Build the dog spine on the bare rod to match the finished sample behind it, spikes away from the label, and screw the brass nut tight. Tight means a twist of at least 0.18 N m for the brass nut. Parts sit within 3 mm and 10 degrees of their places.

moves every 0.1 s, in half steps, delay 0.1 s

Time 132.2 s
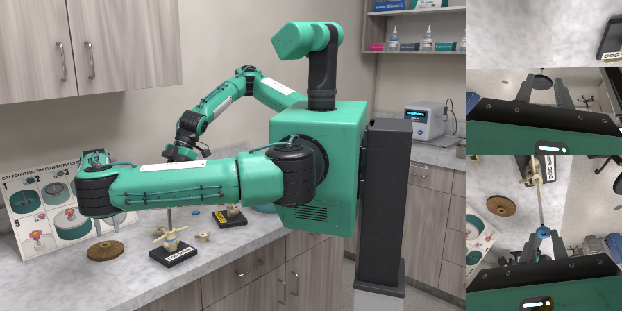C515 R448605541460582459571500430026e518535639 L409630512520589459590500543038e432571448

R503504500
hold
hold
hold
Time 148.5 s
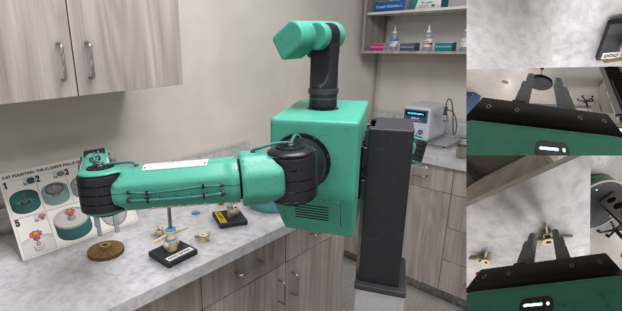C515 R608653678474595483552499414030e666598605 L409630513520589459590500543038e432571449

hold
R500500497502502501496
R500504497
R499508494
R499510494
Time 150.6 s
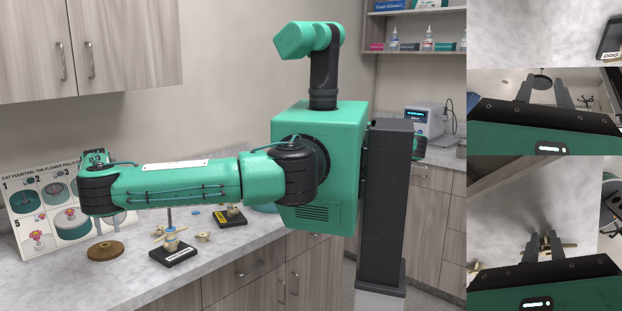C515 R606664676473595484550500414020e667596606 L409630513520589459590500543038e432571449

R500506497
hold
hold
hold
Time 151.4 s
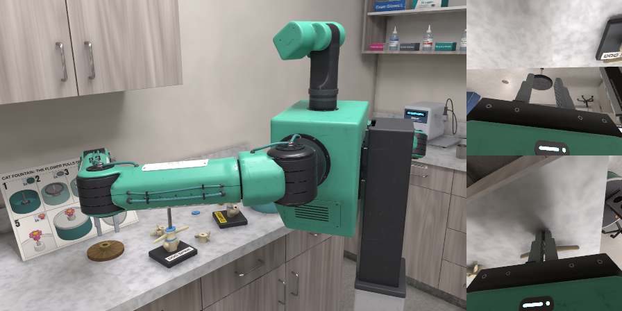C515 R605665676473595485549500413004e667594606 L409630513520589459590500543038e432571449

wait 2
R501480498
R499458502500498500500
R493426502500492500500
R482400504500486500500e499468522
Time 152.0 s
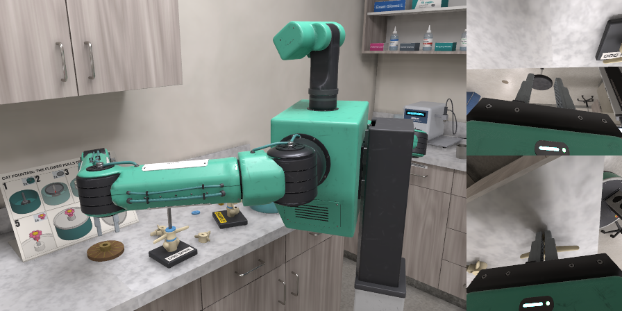C515 R605659677473595485550501414004e667591607 L409630513520589459590500543038e432571449

R458398506500480500500
R431408508500476500500
R414424508498476499500e464478571
R407434507498476499500
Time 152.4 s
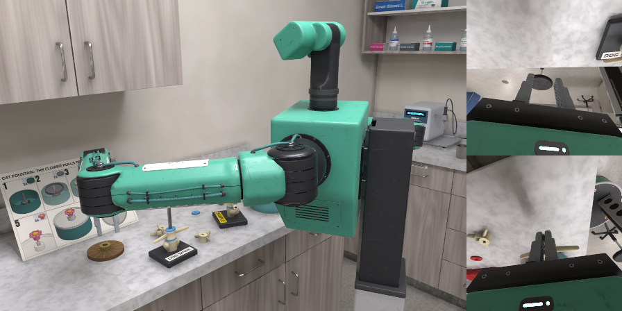C515 R595640679476595481563500422004e663585617 L409630513520589459590500543038e432571449

R401446505500476500500
R397458500500476503500e448486576
R392466496500476503500
R390470492500476500500
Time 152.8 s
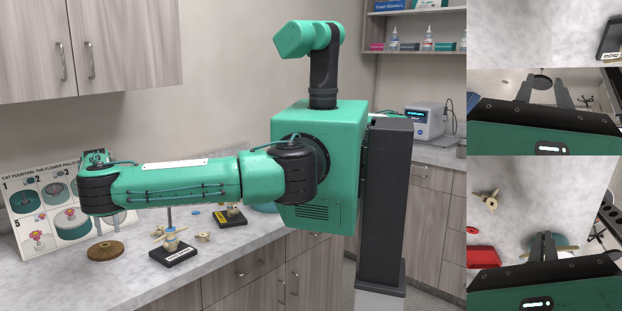C515 R573630680480595477575500434004e653581633 L409630513520589459590500543038e432572449

R387474490500476500500e425476576
R386480489500476500500
R388478488502476501500
R389478484502476501500
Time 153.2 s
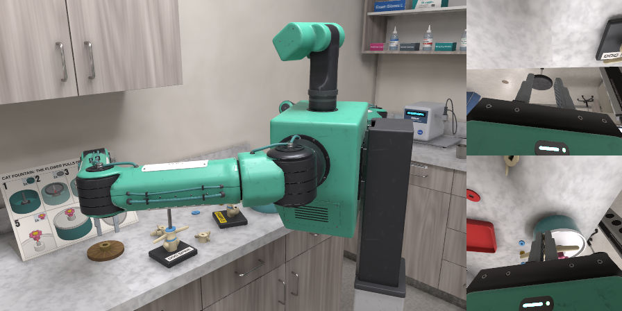C515 R549625679485595474586499449004e636575649 L409630513520589459590500543038e432572449

R391480475499476502500
R393482469499476502500
R396482462502476501500
R401482455502476501500
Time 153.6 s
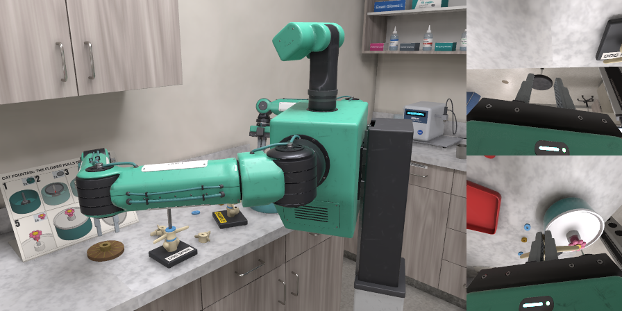C515 R526622674489595471594500465004e617568659 L409630513520589459590500543038e432572448

R403484446500476500500e403466532
R403488439499476502500
R405490433499476502500e399466521
R410492430500476500500
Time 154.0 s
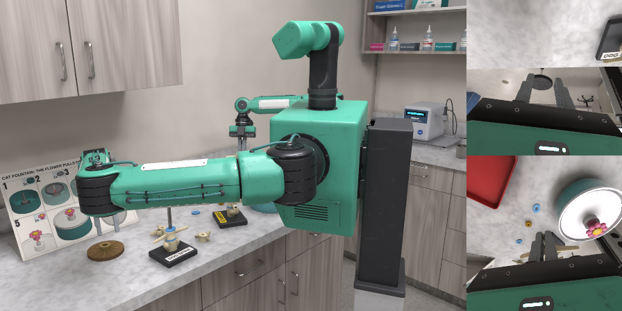C515 R505619663495595470598500482004e598562665 L409630513520589459590500543038e432571449

R413490426502476501500
R415492423502476501500e396476504
R416490422499476502500
R419488418500476500500
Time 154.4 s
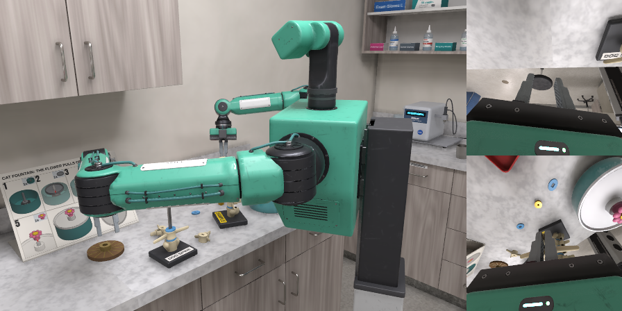C515 R487618648500595470600500500004e577557666 L409630513520589459590500543038e432571448

R424492412500476500500e394482488
R430492407499476502500
R439490401499476502500
R450488397500476500500e411484475
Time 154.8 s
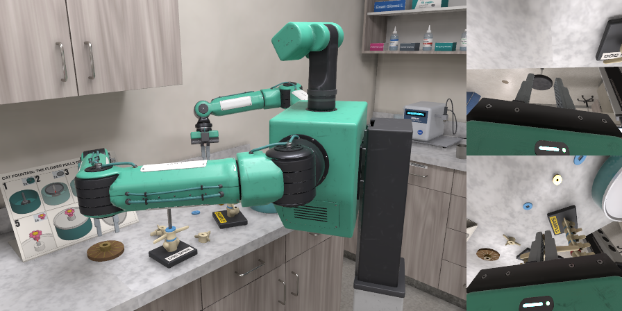C515 R470617630506595470598500518004e556554663 L409630513520589459590500543038e432572448

R465486391500476500500
R475482388500476500500
R483480387500476500500e429486471
R487476388499476502500
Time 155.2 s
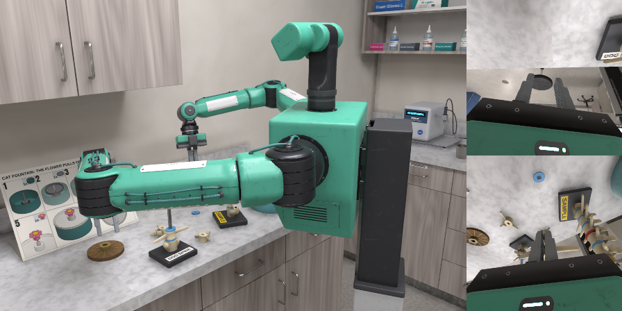C515 R463614608511595472594499535004e541550657 L409630513520589459590500543038e432571448

R486472389499476502500e429480461
R483474390500476500500
R476474389500476500500e418482446
R471476390500476500500
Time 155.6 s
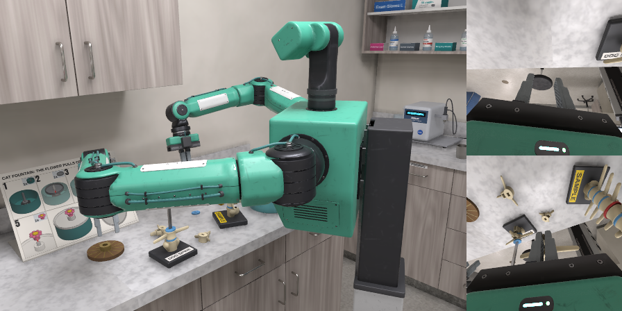C515 R460610587515595474587500549004e530547651 L409630513520589459590500543038e432571448

R469476391500476500500e416488432
R468478393500476500500
R468480403499478502500e427494427
R468484416497482500500
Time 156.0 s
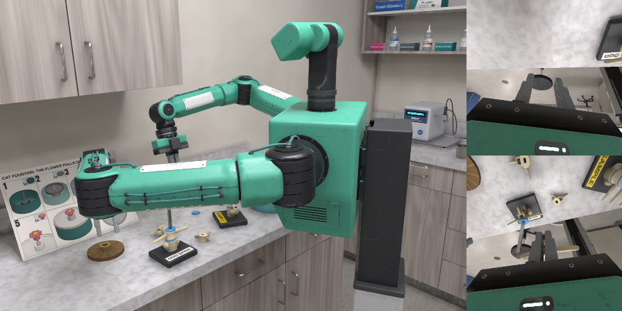C515 R452604562521595477576499565004e509543634 L409630512520589459590500543038e432572448

R466492439
R463500457e459506451
R471504473
R482502484
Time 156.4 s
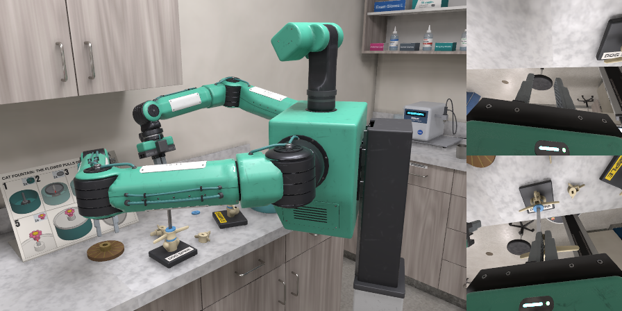C515 R444604550522595478572499570004e500544624 L409630512520589459590500543038e432571448

R493500492
hold
hold
hold
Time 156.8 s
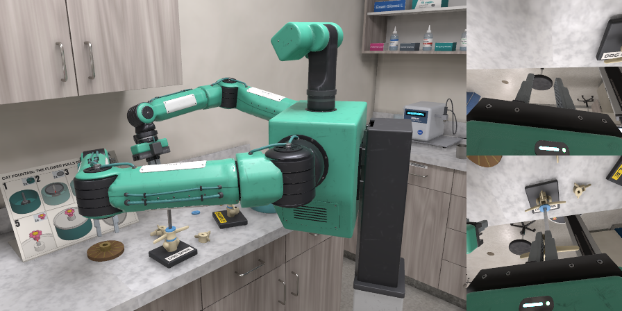C515 R442604548522595478572500570004e499544622 L409630512520589459590500543038e432571448

hold
hold
R503498502
R505498504
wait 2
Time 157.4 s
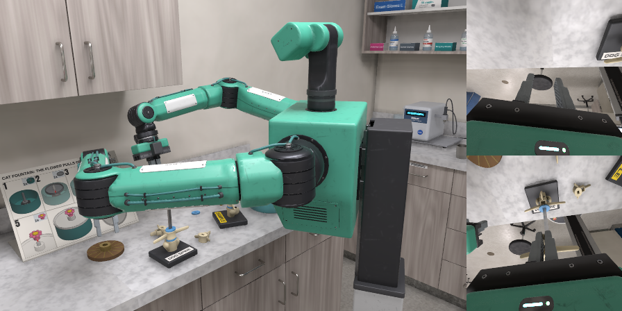C515 R442604549522595478572500569004e500544623 L409630512520589459590500543038e432571448

hold
R502500501
R502500504
R501498506
hold
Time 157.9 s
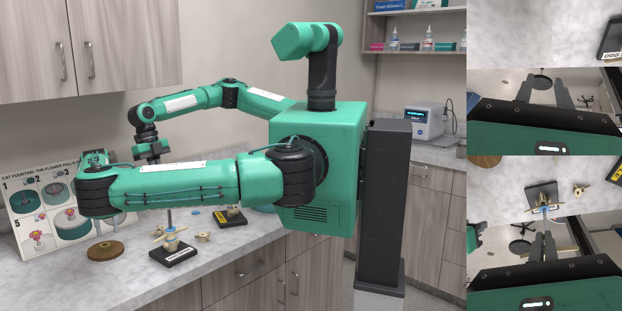C515 R442604550522595478572500570004e500544623 L409630512520589459590500543038e432571448

hold
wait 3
R503500500
R503502500
hold
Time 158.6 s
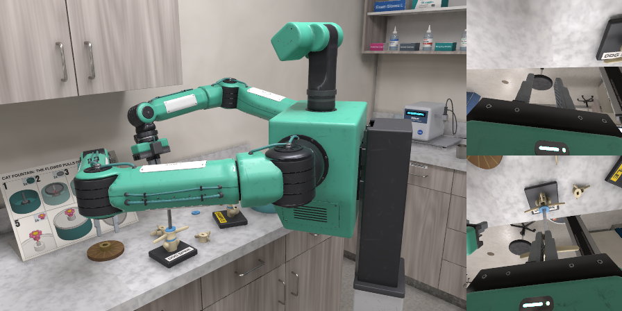C515 R442604550522595478572500570004e500545623 L409630512520589459590500543038e432571448

R502502501
R503502500
R503504500
R504506501
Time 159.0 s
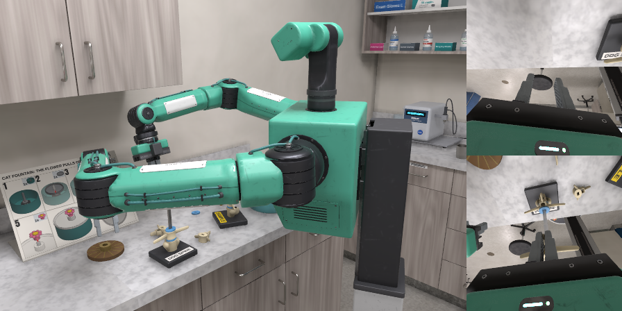C515 R442605550522595478572500569004e500545623 L409630512520589459590500543038e432571448

R504508501
R503508500
R503506500
R503504500
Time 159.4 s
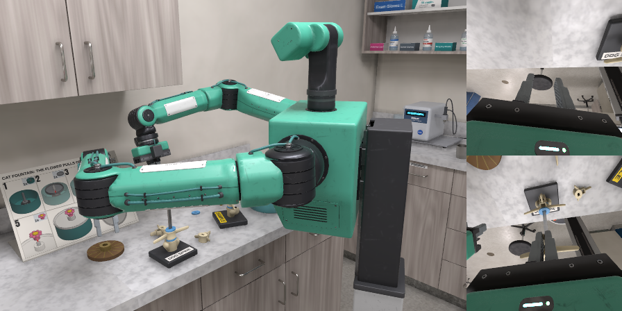C515 R442607550522595478572500569004e499546623 L409630512520589459590500543038e432571448

R503504500
hold
R504500501
R504500501
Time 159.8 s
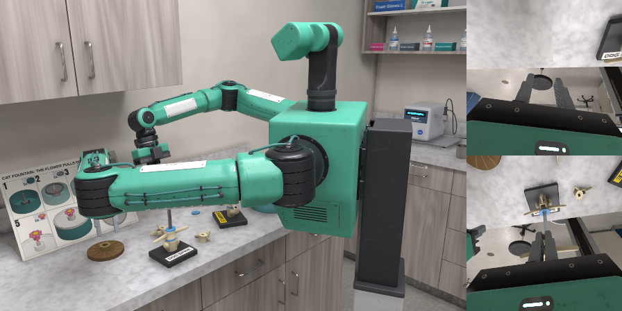C515 R442608550522595478572500570004e499547623 L409630512520589459590500543038e432571448

hold
R502500501
R502500501
R503502500
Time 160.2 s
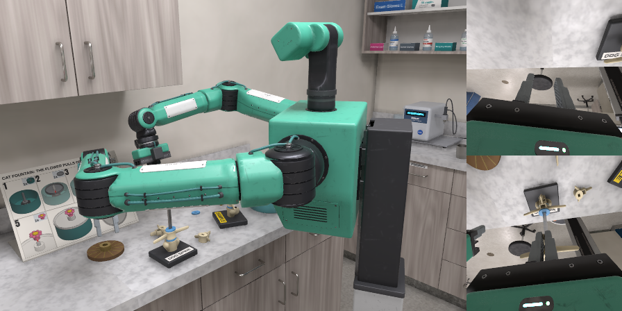C515 R442609550522595478572500569004e499547624 L409630512520589459590500543038e432571448

R503502500
R503504500
R503506500
R503508500
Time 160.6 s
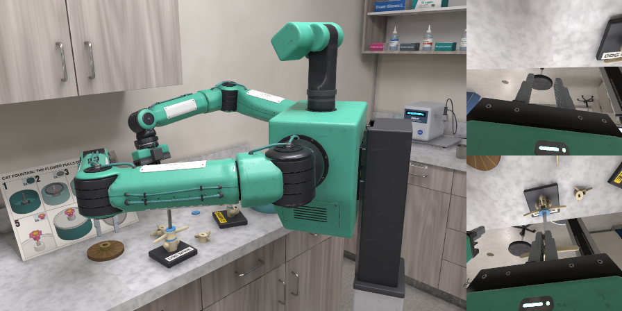C515 R442610550522595478572500570004e499548624 L409630512520589459590500543038e432571448

R503510500
R503510500
R503510500
R503510500
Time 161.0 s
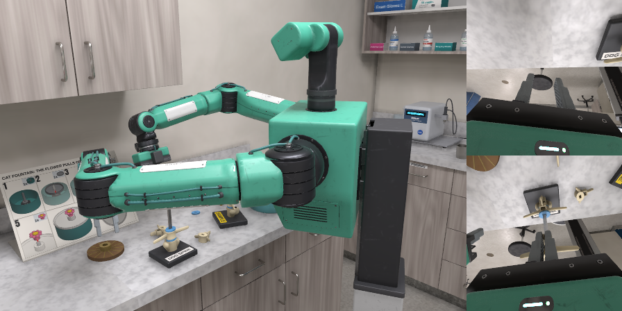C515 R442612550522595478572500570004e499549624 L409630512520589459590500543038e432571448

R503510500
R503510500
R503510500
R502510501
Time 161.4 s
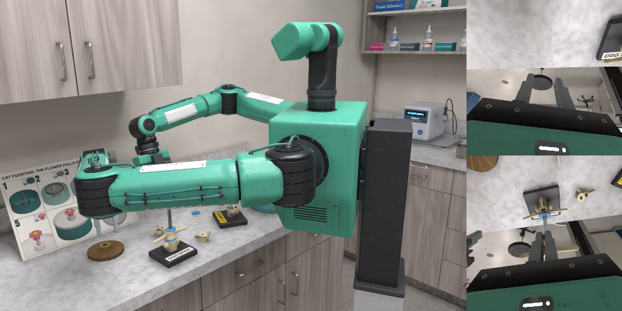C515 R442615550522595478572500570004e499551624 L409630512520589459590500543038e432571448

R502510501
R503510500
R503510500
R503510500
